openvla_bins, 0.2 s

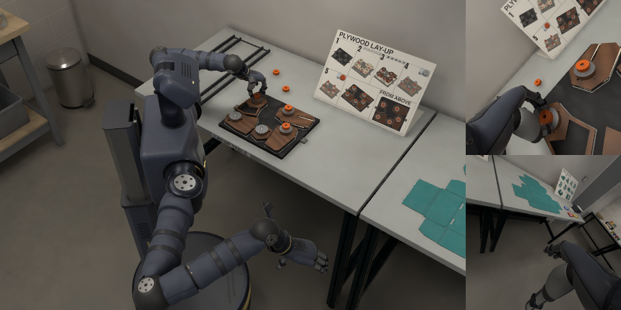R 191 308 1354, 4 69 72, 100 -9 3, 96, tips 15 -12 123, 21 106 124, 4 106 125, -13 107 122, -28 104 102. L 100 -254 2027, 3 69 72, -82 43 -37, 24, tips 15 -27 124, 24 -65 126, 6 -66 125, -9 -41 58, -21 -40 53. Base. Camera 1351, -4 -69 -72

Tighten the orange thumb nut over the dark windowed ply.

128 128 128 128 128 128 255 128 128 128 128 128 128 128 128 128 128 128 128 128 128 128 128 128 128 131 179 181 25 128 128 128 128 128 128 128 128 128 128 128 128 128 127 127 128 128 128
